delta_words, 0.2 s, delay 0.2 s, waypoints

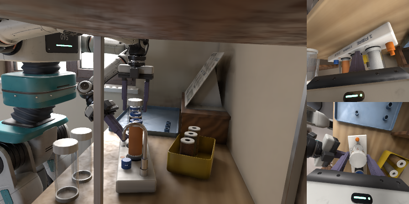R -61 219 872, 0 100 0, 99 0 -10, 69. L -94 324 822, 68 61 -42, 52 0 85, 0. Base. Camera 381, 1 21 98, 100 -5 0

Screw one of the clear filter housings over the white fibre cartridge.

R right 1 down 1 ccw 10 L right 1 down 4 away 1 tipleft 1 B500500500
